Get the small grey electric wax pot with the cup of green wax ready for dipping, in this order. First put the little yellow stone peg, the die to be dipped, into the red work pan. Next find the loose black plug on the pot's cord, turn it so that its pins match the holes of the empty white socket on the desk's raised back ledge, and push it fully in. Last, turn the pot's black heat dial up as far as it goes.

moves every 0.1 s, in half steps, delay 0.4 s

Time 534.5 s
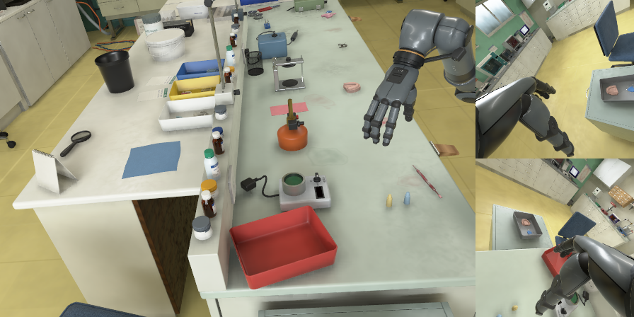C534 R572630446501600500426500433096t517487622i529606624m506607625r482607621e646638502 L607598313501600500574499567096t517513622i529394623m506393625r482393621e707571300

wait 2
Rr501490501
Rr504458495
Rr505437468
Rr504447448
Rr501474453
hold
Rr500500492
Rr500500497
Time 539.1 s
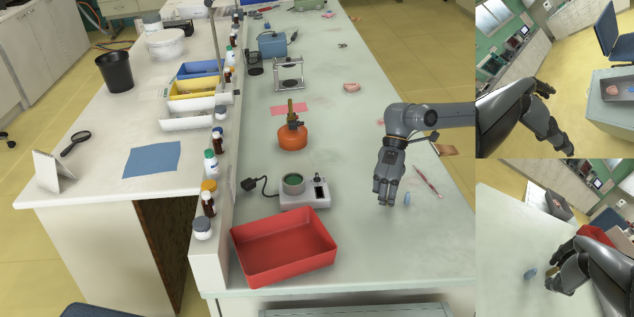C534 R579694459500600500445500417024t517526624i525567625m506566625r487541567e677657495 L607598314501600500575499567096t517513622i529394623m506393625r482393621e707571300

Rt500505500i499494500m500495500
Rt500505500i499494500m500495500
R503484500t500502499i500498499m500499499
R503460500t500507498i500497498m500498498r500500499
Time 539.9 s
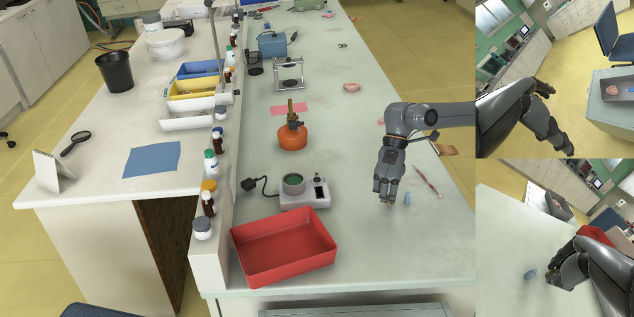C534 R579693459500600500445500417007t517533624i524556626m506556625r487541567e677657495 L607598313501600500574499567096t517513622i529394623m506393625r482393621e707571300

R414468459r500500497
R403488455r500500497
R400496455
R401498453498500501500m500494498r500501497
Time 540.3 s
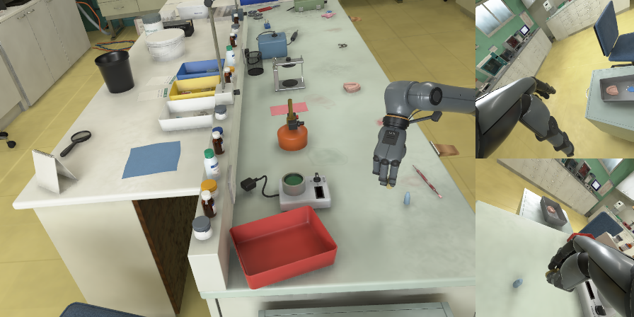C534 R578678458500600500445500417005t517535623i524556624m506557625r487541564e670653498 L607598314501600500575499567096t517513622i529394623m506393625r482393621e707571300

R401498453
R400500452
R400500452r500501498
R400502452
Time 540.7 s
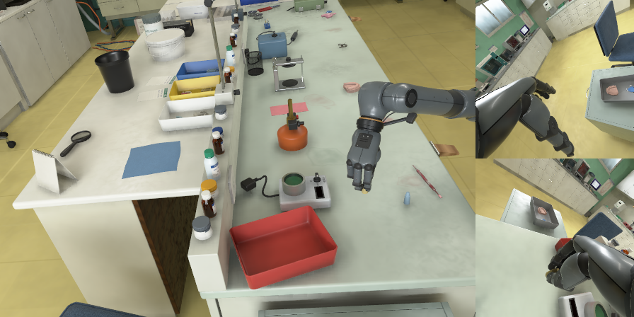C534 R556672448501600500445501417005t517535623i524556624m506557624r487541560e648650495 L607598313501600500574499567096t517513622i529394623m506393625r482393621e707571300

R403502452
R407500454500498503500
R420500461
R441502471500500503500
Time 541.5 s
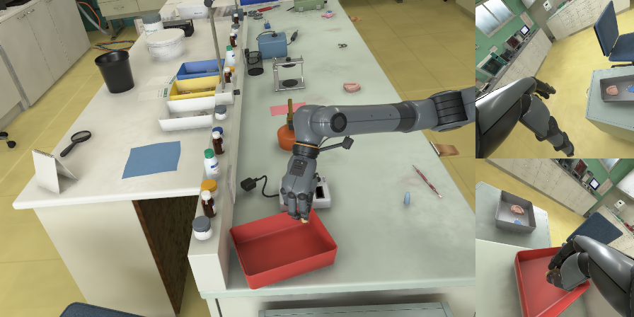C534 R516672430501600500445501416005t517535623i524556624m506557625r486542557e610636468 L607598314501600500574499567096t517513622i529394623m506393625r482393621e707571300

R500504500
R500520500
R500540500
R502560499
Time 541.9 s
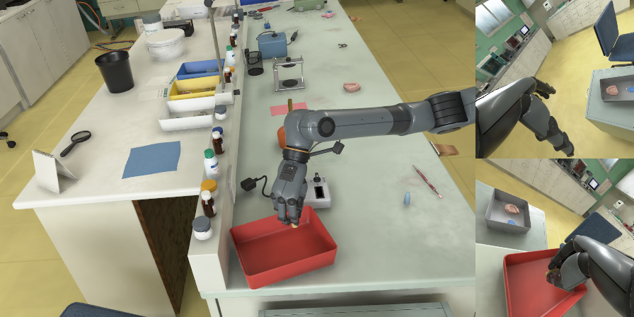C534 R510672427501600500445500416005t517535623i524556624m506557625r486542557e607634463 L607598313501600500574499567096t517513622i529394623m506393625r482393621e707571300

R502572499
R500564500
R499548498
R500532500
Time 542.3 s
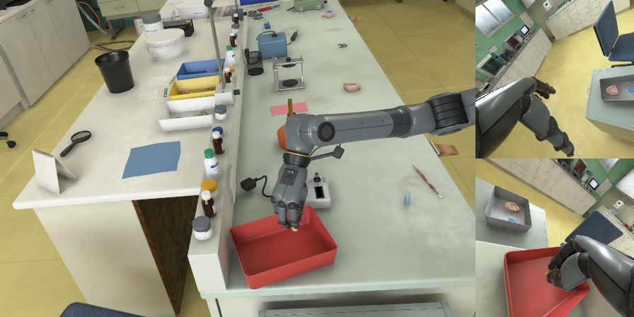C534 R510676427500600500445500416005t517535623i524556624m506557625r486542557e608635462 L607598313501600500575499567096t517513622i529394623m506393625r482393621e707571300

R502524499t501508498i500496499m500495498
R500516500t500503499i500499499m500498499
Rt500499500i500501500m500501500
Rt500499500i500501500m500502500
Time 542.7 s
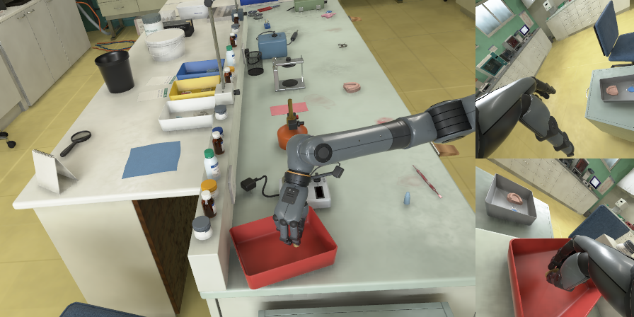C534 R510689427500600500445500416005t517535623i524556624m506557625r486542557e608638459 L607598314501600500574499567096t517513622i529394623m506393625r482393621e707571300

Rt500498500i500502500m500502500
Rt500498500i500503500m500503500
Rt500494500i501508500m500507500r500499502
Rt500490500i501513500m500512500r500499505
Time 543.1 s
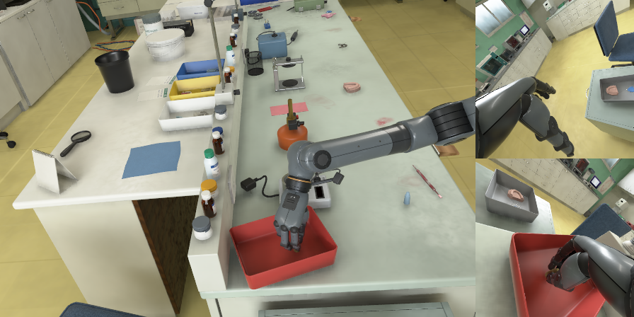C534 R510693427500600500445500416006t517534624i524556624m506557625r486542557e608639458 L607598313501600500574499567096t517513622i529394623m506393625r482393621e707571300

Rt500487500i501515500m500514500r500498506
Rt500491500r500498506
R500500500r500499505
Rr500500504
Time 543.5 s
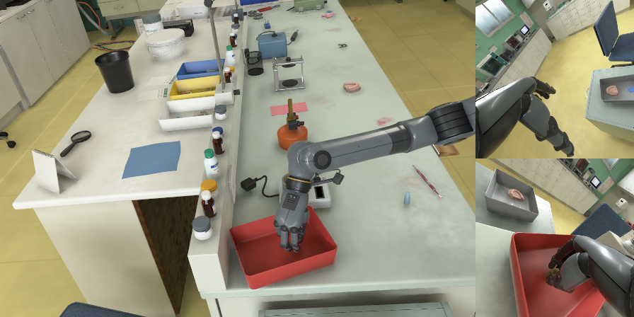C534 R510693427500600500445500416013t517531624i525560624m506561625r487542557e608639458 L607598313501600500574499567096t517513622i529394623m506393625r482393621e707571300

hold
R500490500t500498500i500501500m500502500
R500472500
R501448502t500496500i500504500m500504500
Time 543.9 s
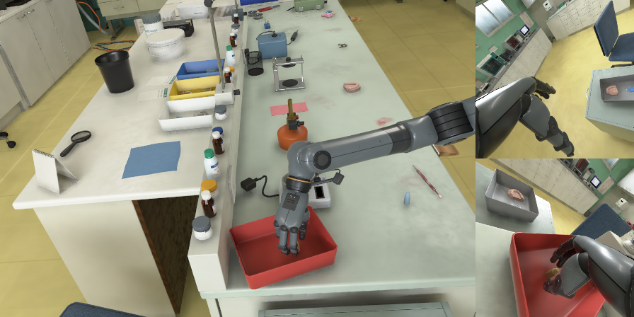C534 R510693427500600500445500416039t517519624i526575624m506574625r487540564e608639458 L607598313501600500574499567096t517513622i529394623m506393625r482393621e707571300

R503426500
R503412500t500496500i500504500m500504500
R507406502t500492500i501508500m500508500
R511408501t500496500i500504500m500503500
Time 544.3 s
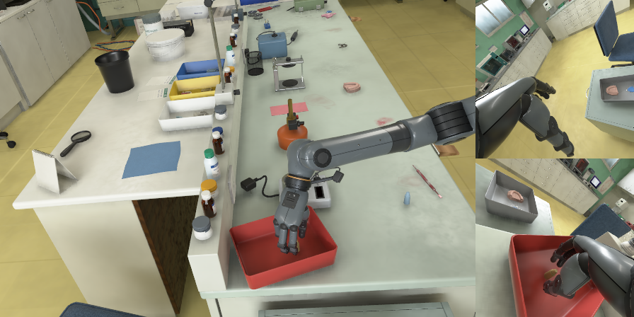C534 R510691427500600500445500416041t517518624i526575624m506576625r487540566e608639459 L607598313501600500574499567096t517513622i529394623m506393625r482393621e707571300

R516414500t500492500i501507500m500507500
R514426499t500497500i500502500m500502500
R512446498t500493500i501507500m500507500
R507466499t500489500i501511500m500511500
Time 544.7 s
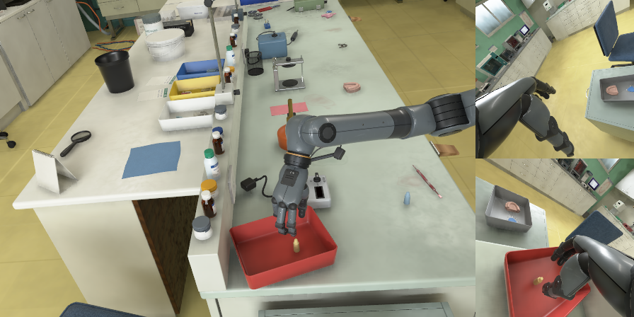C534 R510673427500600500445500416051t517513624i527581624m506581625r487540566e608635463 L607598314501600500574499567096t517513622i529394623m506393625r482393621e707571300

Rt500485499i501515500m500516499
Rt500484498i501515499m500516500
R500500500
hold
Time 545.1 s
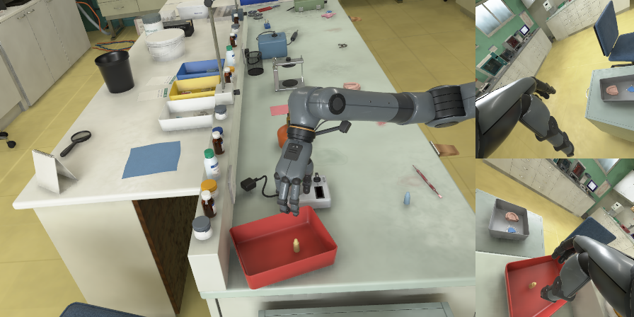C534 R513658427500600500445500416062t517507624i527586625m506586625r487540566e608631467 L607598314501600500575499567096t517513622i529394623m506393625r482393621e707571300

Ri500501500
hold
hold
hold
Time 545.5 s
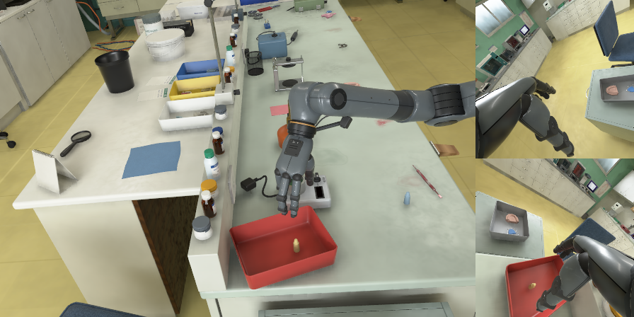C534 R514655426500600500445500416096t517489622i529605624m506605625r487540566e608631467 L607598314501600500575499567096t517513622i529394623m506393625r482393621e707571300

R500498503
R495496509501504502500
R489494519504510502500e499500498
R485492530508514504500e498502494
R481488541509518505500e497504493
R479486550511522504500e497500493
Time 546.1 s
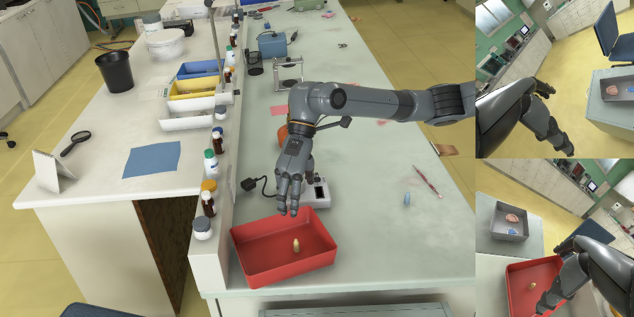C534 R513655427500600500445500417096t517487622i529605624m506606625r487540566e608631467 L607598313501600500574499567096t517513622i529394623m506393625r482393621e707571300

R476484560514526504500e495498491
R477480570514532504500e495498491
R478478579517536505500e496500488
R483478588518540503500e494500487
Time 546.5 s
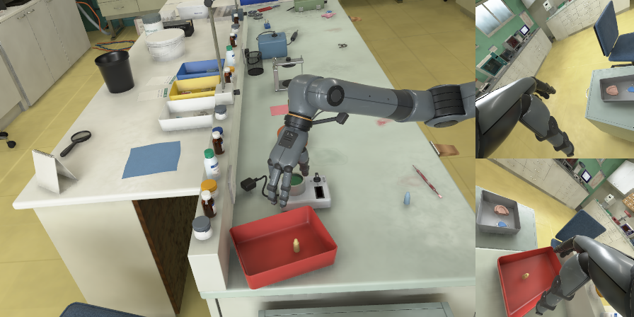C534 R509653435497600506435503424096t517487622i529605624m506606625r487540566e607631466 L607598313501600500575499567096t517513622i529394623m506393625r482393621e707571300

R489478596518544503500e496502485
R496478601518548503500e496502485
R504478602520550502500e495500484
R513478602521552501500e495500481
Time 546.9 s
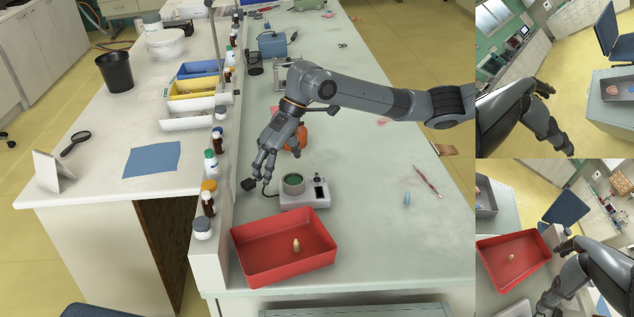C534 R504648451497598518418508443096t517487622i529605624m506606625r487540566e606630464 L607598314501600500574499567096t517513622i529394623m506393625r482393621e707571300

R520480592520554502500e493502478
R518480570514554504500e493502465
R513482546509552508500e488500456
R513484526509548508500e488498450
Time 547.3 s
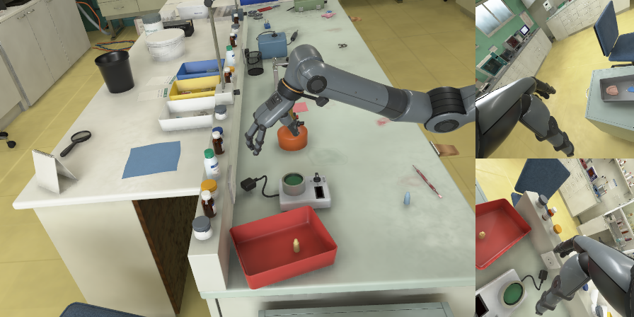C534 R504643474504595530403511477096t517487622i529605624m506606625r487540566e605630461 L607598314501600500574499567096t517513622i529394623m506393625r482393621e707571300

R514488514509546508500e490498446
R516490508509544508500e488494443
R517492502509542505500e492492445
R518492493511538504500e493490447
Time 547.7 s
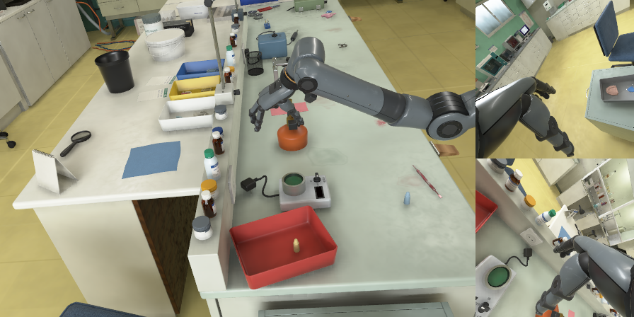C534 R508638488512593534402507517096t517487622i529605624m506606625r487540566e603630454 L607598314501600500575499567096t517513622i529394623m506393625r482393621e707571300

R518490488512534503500e495488445
R516490482514530502500e496486450
R514488476514526502500e499488454
R512488473514522502500e499486457
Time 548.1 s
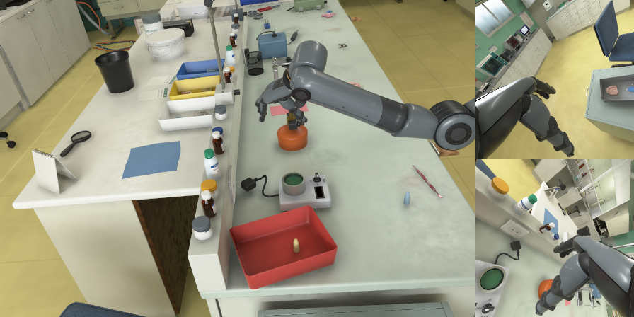C534 R511636489518592535412499547096t517487622i529605624m506606625r487540566e601629442 L607598313501600500574499567096t517513622i529394623m506393625r482393621e707571300

R510486471513518500500e500484459
R509486473513516500500e500484464
R506484472513512500500e503488469
R504486473513510500500e503488472
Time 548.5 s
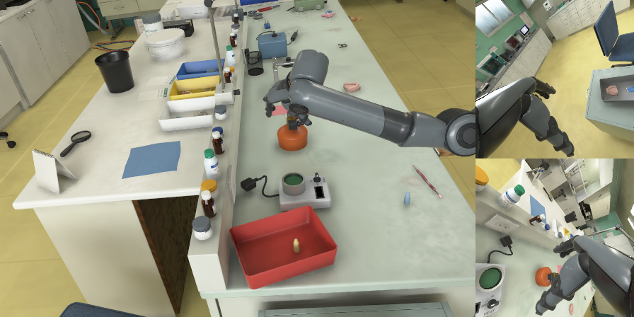C534 R515633485523589539424492565096t517487622i529605624m506606625r487540566e601627431 L607598313501600500574499567096t517513622i529394623m506393625r482393621e707571300

R503488478511508501500e506492475
R502488483508506501500e503492482
R502492486506502501500e500494487
R501494492503502500500e501494492
